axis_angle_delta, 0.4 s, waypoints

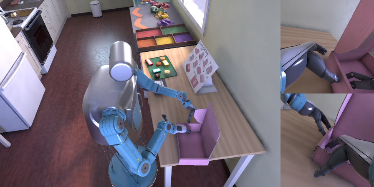R 412 20 25, 3 31 -95, 100 6 5, 95, tips 15 -11 123, 25 92 128, 4 106 126. L 526 76 56, -3 -85 -52, -99 -5 13, 96, tips 16 8 123, 21 -106 124, 4 -106 125. Base. Camera 314 -747 1166, -14 70 -70, 99 10 -9

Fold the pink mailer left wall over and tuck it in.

right position: -0.2 0.7 -0.4; rotation: 0.11 0.16 0.98 0.9; gripper: 9.6; thumb: 0.0 -0.1 0.0; index: 0.0 0.0 0.0; middle: 0.0 0.1 0.0
left position: 0.2 -0.6 0.0; rotation: -0.05 -0.07 1.00 0.8; thumb: 0.3 -0.2 0.0; index: 0.0 -0.1 0.0; middle: 0.0 0.0 0.0
base: 0.0 0.0 0.0
